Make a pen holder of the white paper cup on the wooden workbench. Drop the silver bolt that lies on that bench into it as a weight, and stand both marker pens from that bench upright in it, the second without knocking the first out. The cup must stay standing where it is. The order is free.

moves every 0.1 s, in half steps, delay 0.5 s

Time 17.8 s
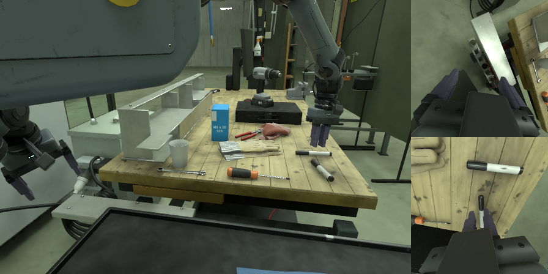C520 R599585454493600494598508517020e553463425 L413576380501591542576472559094e409557272

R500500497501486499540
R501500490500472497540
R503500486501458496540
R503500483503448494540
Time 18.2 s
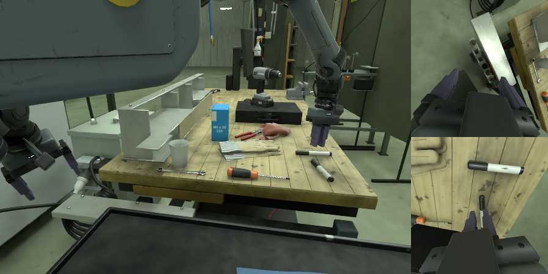C520 R599585454492600494598509517017e553463425 L413576380501591542576472559094e409557272

R504500479503446494540
R504498479503446494540
R503498480503446494539
R503500480503444494500
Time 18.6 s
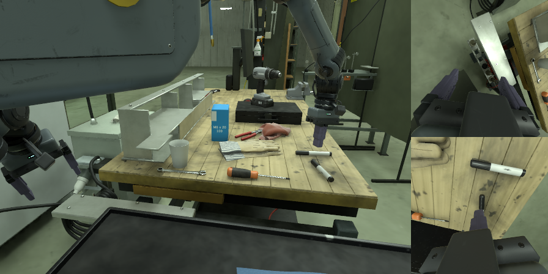C520 R599585454494600494597508524000e552462425 L413576380501591542576472559094e408557272

R504500479503444494500
R504500479503446494500
R503500480503446494500
R501500479503446494500
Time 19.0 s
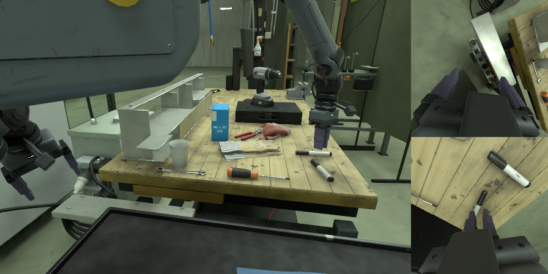C520 R600584449501600495577503563025e550458426 L413576380501591542576472559094e408557272

R501500479503444494500
R503502480503444494500
R503502480503446494500
R501504479503446494500
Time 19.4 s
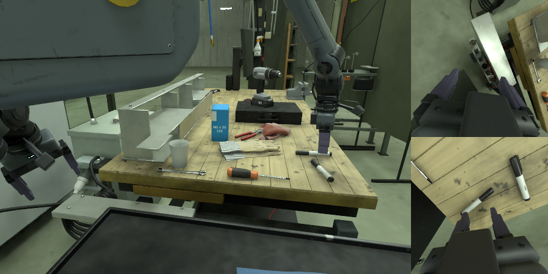C520 R601584445506600498549499587050e548456428 L413576380501591542576472559094e408557272

R501504479503446494500
R501504479503444494500
R501504482503444494500
R501506482501446496500
